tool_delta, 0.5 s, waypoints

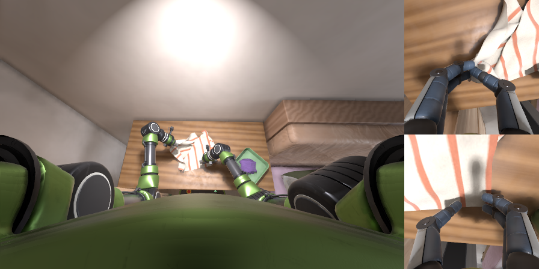R 44 1000 233, 0 100 0, 98 0 22, 36, tips 0 -27 145, 12 26 147, -12 26 147. L -200 892 327, 0 99 14, 94 5 -34, 0, tips 0 5 142, 12 -3 143, -12 -7 145. Base. Head 0 66. Camera 1821, 0 91 41, 100 0 0

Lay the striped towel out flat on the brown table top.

R499505523500500500501t500500500i500500500m500500500 L500500500t500485492i500510495m500514494 B500500500 E500500
